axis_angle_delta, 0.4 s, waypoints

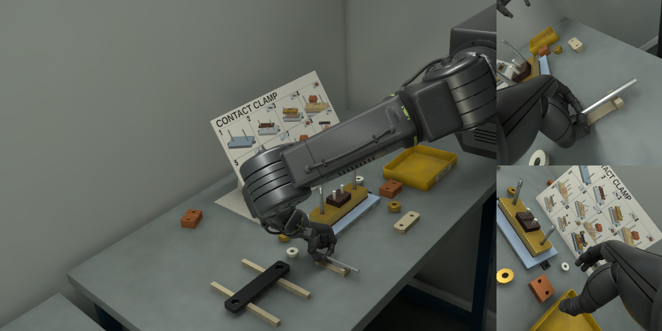R 390 -188 162, 3 1 -100, 94 33 3, 55, tips 13 5 105, 20 73 105, 5 73 106, -9 34 55, -18 33 50. L 372 176 19, -21 0 -98, 2 100 0, 0, tips 15 -31 90, 16 -45 92, 5 -38 53, -8 -35 47, -18 -35 43. Base. Camera -259 972 832, 64 -60 -48, -72 -68 -11

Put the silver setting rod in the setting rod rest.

right position: 0.0 0.0 0.0; gripper: 5.5; thumb: 0.0 0.0 0.0; index: 0.0 0.1 0.0; middle: 0.0 0.1 0.0; ring: 0.0 0.0 -0.1; little: 0.0 0.0 0.0
left position: 0.1 0.0 -0.5; gripper: 0.0; thumb: 0.3 -2.1 -1.6; index: 0.5 2.1 -1.8; middle: 0.0 0.0 0.0; ring: 0.0 0.1 0.1; little: 0.0 0.0 0.0
base: 0.0 0.0 0.0
